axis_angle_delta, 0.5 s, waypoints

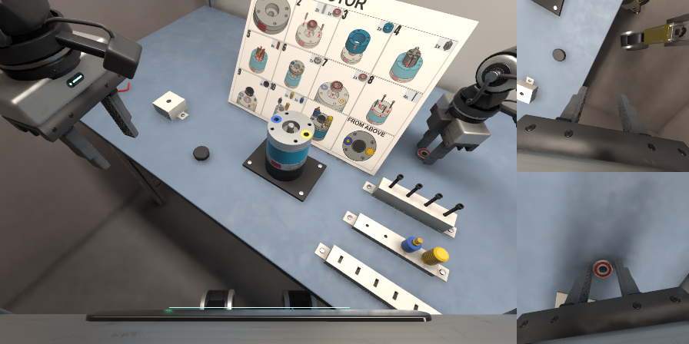R 438 -390 17, 0 0 -100, -99 10 0, 38. L 313 199 195, 0 0 -100, -93 36 0, 50. Base. Head 0 57. Camera 110 0 440, 54 0 -84, 0 -100 0

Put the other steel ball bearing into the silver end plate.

right position: 0.0 0.0 -0.1; gripper: 0.0
left position: 0.0 0.0 0.0
base: 0.0 0.0 0.0
head: 0.0 -0.1
